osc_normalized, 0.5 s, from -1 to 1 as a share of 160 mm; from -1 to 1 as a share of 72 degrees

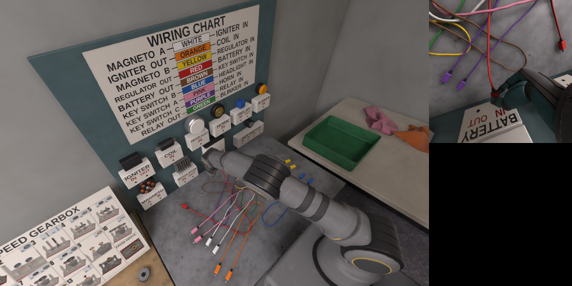R 625 -3 73, 52 -69 -50, -2 57 -82, 2, tips 13 30 104, 13 50 105, 5 38 52. Base. Camera 124 338 800, 60 -41 -69, -63 -77 -8

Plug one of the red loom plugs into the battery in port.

[0.069, -0.009, 0.015, 0.000, 0.000, 0.000, 0.99, 0.002, 0.063, -0.032, 0.012, -0.056, -0.030, 0.000, 0.000, 0.000, 0.000, 0.000, 0.000]
